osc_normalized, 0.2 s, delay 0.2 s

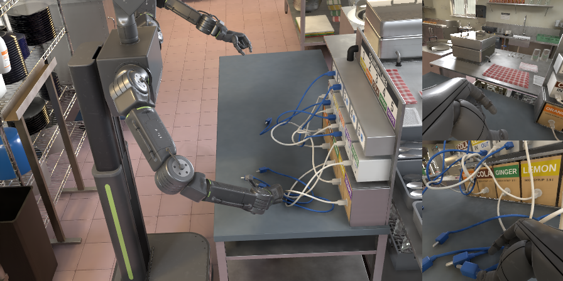R 487 -199 40, -28 71 -64, 93 36 -1, 15, tips 12 20 105, 13 59 106, 5 36 62, -8 33 55, -18 32 50. L 446 364 332, 45 -54 -71, -76 -65 1, 15, tips 13 -20 104, 13 -59 105, 5 -36 63, -8 -34 55, -18 -33 50. Base. Camera 428 -1563 1178, -7 83 -55, 100 3 -9

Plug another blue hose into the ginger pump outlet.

[-0.022, 0.049, -0.043, 0.004, 0.013, -0.013, 0.63, 0.000, 0.000, 0.000, 0.000, 0.000, 0.000, 0.000, 0.000, 0.000, 0.000, 0.000, 0.000, 0.000, 0.000, 0.000, 0.000, 0.000, 0.000, 0.000, 0.000, 0.000, 0.65, 0.000, 0.000, 0.000, 0.000, 0.000, 0.000, 0.000, 0.000, 0.000, 0.000, 0.000, 0.000, 0.000, 0.000, 0.000, 0.000, 0.000, 0.000]
